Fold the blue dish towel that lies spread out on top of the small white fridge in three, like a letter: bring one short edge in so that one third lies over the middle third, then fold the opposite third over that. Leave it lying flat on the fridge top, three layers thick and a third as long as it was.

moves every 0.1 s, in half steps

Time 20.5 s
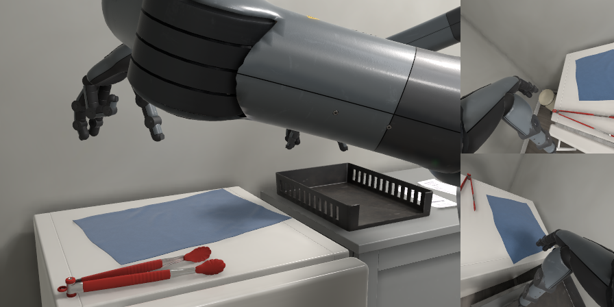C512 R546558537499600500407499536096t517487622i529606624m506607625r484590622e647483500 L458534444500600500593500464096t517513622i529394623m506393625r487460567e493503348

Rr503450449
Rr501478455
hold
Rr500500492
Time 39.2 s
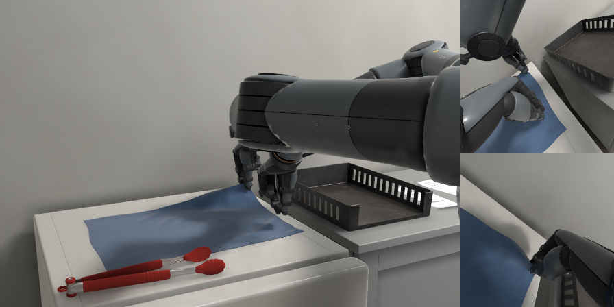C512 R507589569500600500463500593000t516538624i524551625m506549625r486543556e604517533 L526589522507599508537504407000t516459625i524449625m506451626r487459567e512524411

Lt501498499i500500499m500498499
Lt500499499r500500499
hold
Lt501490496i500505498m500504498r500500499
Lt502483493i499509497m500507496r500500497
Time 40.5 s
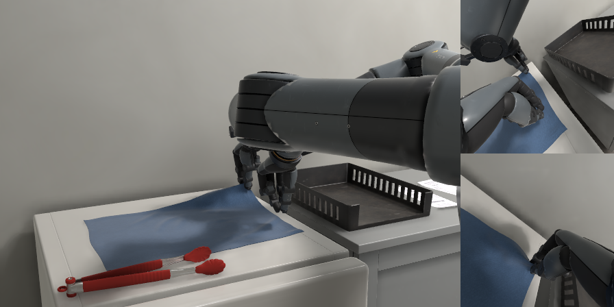C512 R507589569500600500463500593000t516538624i524551625m506549625r486543556e604517533 L526589522507599507537504407000t516460624i524445625m506446625r487459562e512523411

L506508499t500524500i502478500m500477501r500501505
L506508499i502481499m500482499r500501504
L506508499i501489499
L505508498r500500501
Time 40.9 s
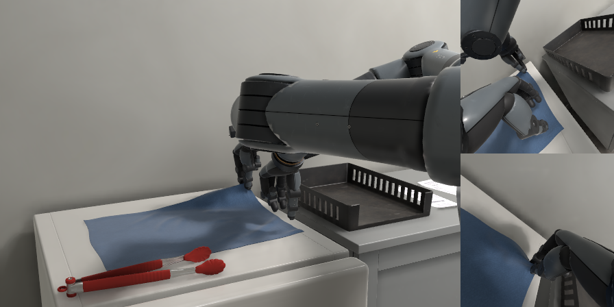C512 R507589569500600500463500593000t516538624i524551625m506549625r486543556e604517533 L527591522507599507537504407041t516482623i526424625m506425624r487460566e513524411

L505508498
L506508499
L506508499
L505508498
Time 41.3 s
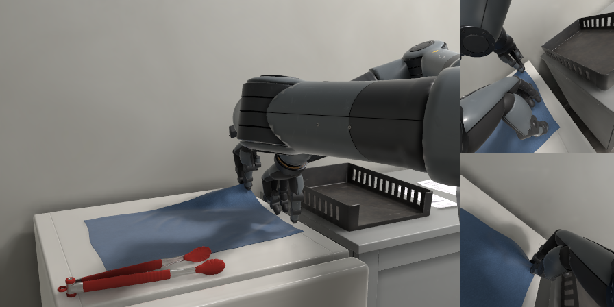C512 R507589569500600500463500593000t516538624i524551625m506549625r486543556e604517533 L529593522507599507537504407042t516483623i526424625m506424624r487460567e513525412

L505508498
L506506499
L504506500
L504508500
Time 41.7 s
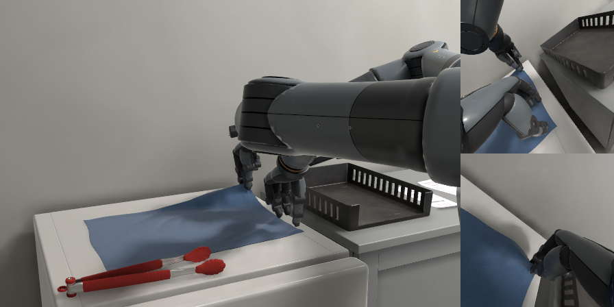C512 R507589569500600500463500593000t516538624i524551625m506549625r486543556e604517533 L530594522507599507537504407042t516483623i526424625m506424624r487460567e513525412

L502512499
L502516499
L500516500
L500512500
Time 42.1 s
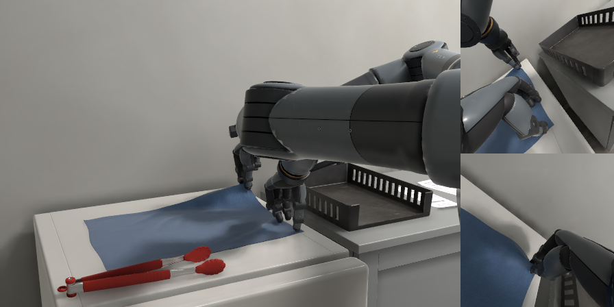C512 R507589569500600500463500593000t516538624i524551625m506549625r486543556e604517533 L530598522507599507537504407042t516483623i526424625m506424624r487460567e514527412

L500506500
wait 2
Lt501496500i500503500m500503500
L499502503t501494500i500505500m500504500
L497502503m500504500
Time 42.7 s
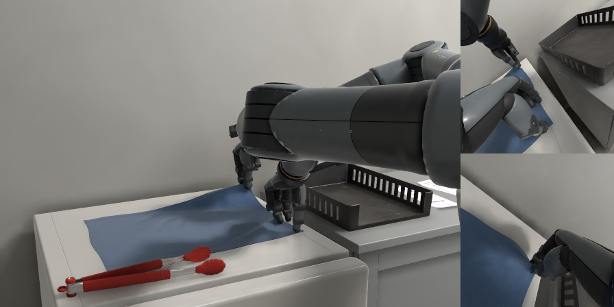C512 R507589569500600500463500593000t516538624i524551625m506549625r486543556e604517533 L530598522507599507537504407037t517480623i526427625m506427624r487460567e514527413

L497502503t500496500i500504500m500504500
Lt500496500i500504500m500504500
L499502503i500504500m500504500
L500502504t500497500i500504500m500504500
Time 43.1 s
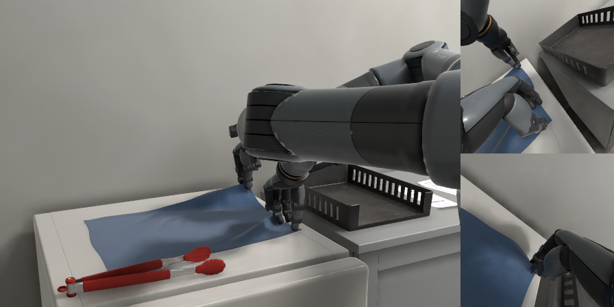C512 R507589569500600500463500593000t516538624i524551625m506549625r486543556e604517533 L529598523507599507537504407027t517476623i525432625m506432624r487460567e515528413

L500502504503500501500t500496500i500504500m500504500
Li500504500m500504500
L499502503t500496500i500505500m500504500
L497502503t500496500i500505500m500504500
